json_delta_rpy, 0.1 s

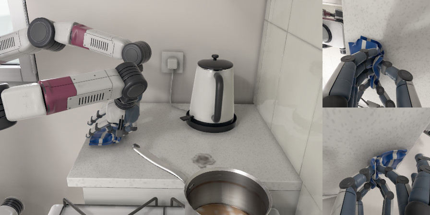R 691 20 955, -24 43 -87, -97 -15 19, 2, tips 0 -12 145, 23 86 141, 0 8 146, -23 86 141. L 691 94 956, -25 0 -97, 97 7 -25, 1, tips 0 8 143, 23 -6 145, 0 -11 147, -23 -6 145. Camera 843 -807 1416, -2 91 -41, 100 2 0

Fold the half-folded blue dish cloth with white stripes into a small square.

{"right": {"position": {"x": 5.2, "y": -0.1, "z": -3.0}, "rotation": {"roll": 0.0, "pitch": -0.8, "yaw": -0.2}, "grip": 0.00}, "left": {"position": {"x": 5.3, "y": 0.1, "z": -3.1}, "rotation": {"roll": 0.0, "pitch": -0.8, "yaw": 0.0}, "grip": 0.00}}
